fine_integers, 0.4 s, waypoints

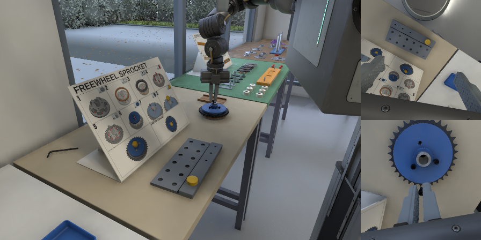R 345 -373 977, 0 0 -100, -98 -21 0, 8. L 316 16 1345, 0 0 -100, 0 100 0, 110. Base. Camera 296 588 1358, 17 -87 -45, -98 -19 0
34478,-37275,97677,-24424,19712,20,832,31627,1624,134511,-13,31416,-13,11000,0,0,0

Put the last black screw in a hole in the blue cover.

34604,-44137,95834,-24451,19740,-35,41,31643,1646,134507,-9,31414,0,11000,-17,-2,-2
